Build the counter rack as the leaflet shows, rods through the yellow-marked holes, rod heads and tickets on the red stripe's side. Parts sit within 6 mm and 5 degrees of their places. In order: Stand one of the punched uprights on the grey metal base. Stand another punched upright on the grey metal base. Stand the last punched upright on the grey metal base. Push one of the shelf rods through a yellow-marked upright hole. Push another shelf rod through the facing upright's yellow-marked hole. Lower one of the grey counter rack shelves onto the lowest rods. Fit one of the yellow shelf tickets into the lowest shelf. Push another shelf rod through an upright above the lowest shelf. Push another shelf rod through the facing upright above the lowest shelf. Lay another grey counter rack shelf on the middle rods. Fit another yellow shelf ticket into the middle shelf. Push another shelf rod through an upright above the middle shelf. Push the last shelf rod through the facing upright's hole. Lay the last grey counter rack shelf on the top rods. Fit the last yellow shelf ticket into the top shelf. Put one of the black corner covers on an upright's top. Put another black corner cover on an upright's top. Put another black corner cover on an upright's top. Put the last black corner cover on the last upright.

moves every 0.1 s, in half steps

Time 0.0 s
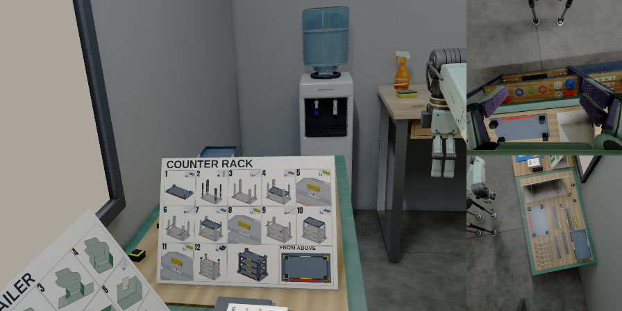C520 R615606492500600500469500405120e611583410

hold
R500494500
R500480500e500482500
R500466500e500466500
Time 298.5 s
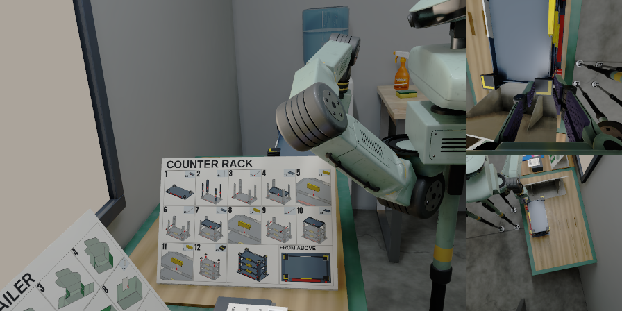C520 R550595517484598510597518483033e528552427

R500508500483500490500
R502508495486500491500
R504508494489500494500
R504508494
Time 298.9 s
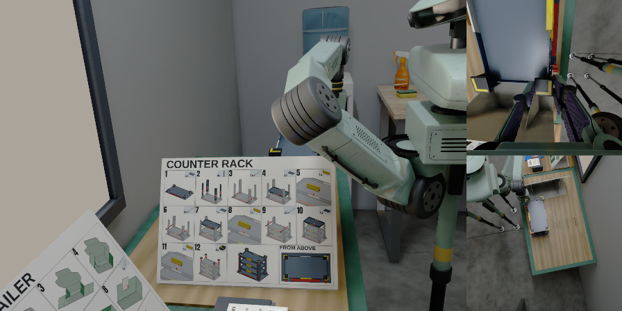C520 R550597516490599500598510481033e526551432

R502506495
hold
hold
R500502500
hold
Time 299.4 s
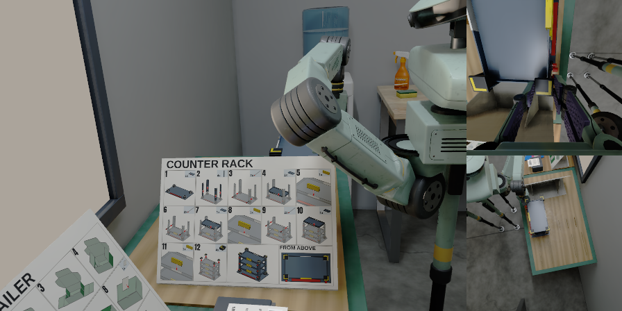C520 R551597515490599500598510481033e526551432

R500500500500500500514
R500500500500500500509
hold
hold
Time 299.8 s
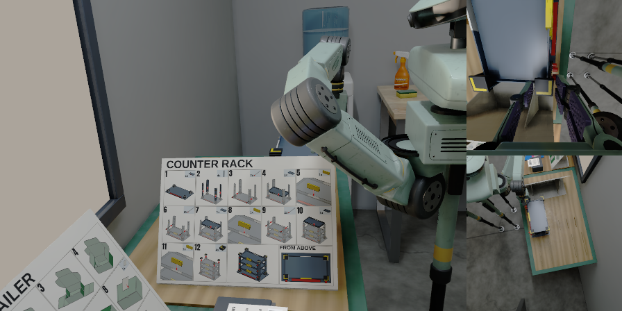C520 R551597515490599500598510481042e526551432

R503486501502504499500e490506508
R510462504501508497500e470518527
R524440512504520494540e461522543
R539424523508540488540e466516555
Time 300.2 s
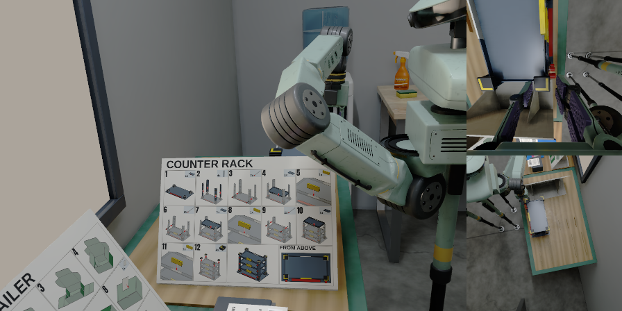C520 R553589517492600503596508474043e521554437

R554416532512556482540
R565418539515566479540
R568422540515570479540
R559432534514562481540
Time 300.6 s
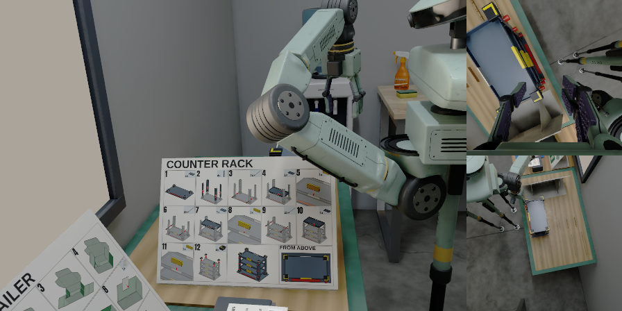C520 R564573523508599512579501439065e515556452

R545444527511548485538
R528466517507530491500
R514484509504514494500
R506494504
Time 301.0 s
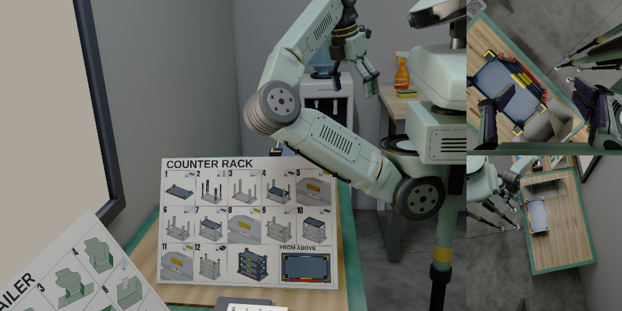C520 R573563528521597514556500417105e513556462

hold
R500500500500500500500
hold
hold
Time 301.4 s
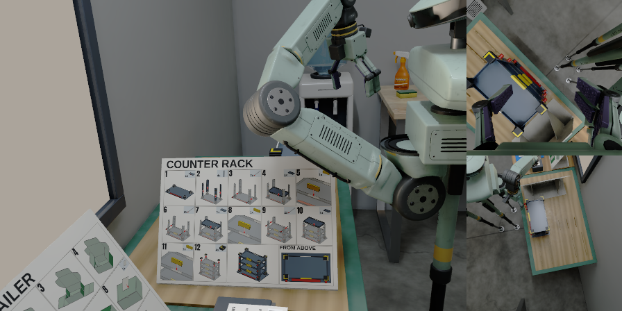C520 R573563528522597514556500417108e513556463

hold
hold
hold
hold
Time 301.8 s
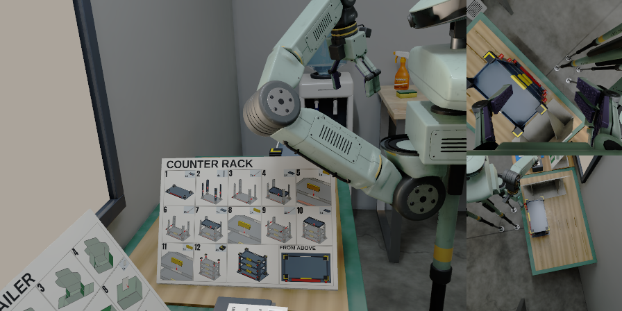C520 R573563528522597514556500417108e513556463

done
